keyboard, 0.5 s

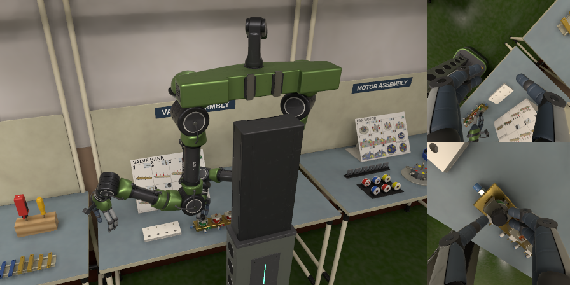R -64 1215 1429, 3 100 9, 33 -9 94, 34, tips 0 -27 145, 12 24 146, -12 25 147. L -445 974 1099, 0 100 0, -79 0 61, 60, tips 0 39 145, 12 -38 146, -12 -38 147. Base. Camera 2111, 0 48 88, 100 0 0

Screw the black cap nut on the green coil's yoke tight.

R> d1 f1 w1 q60
